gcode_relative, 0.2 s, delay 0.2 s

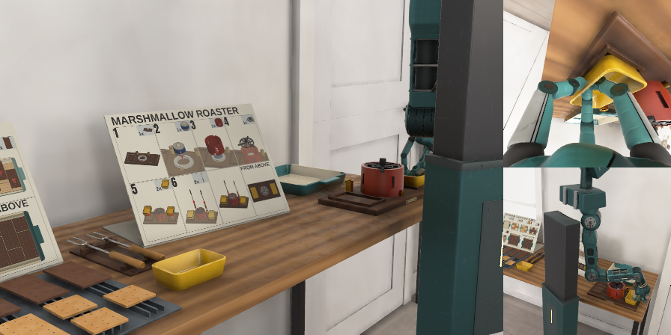R 363 -194 45, 20 33 -92, -45 87 22, 0, tips 0 -11 151, 6 3 151, -5 3 152. Base. Camera -1020 910 408, 90 -39 -20, -40 -92 0

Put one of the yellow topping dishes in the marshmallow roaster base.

G91 G1 X0.0 Y0.0 Z0.0 A0.0 B0.0 C0.0 S4.5
M100 (thumb) 0.0 -1.7 -0.3
M100 (index) 1.4 1.8 -0.1
M100 (middle) -0.6 1.4 0.5
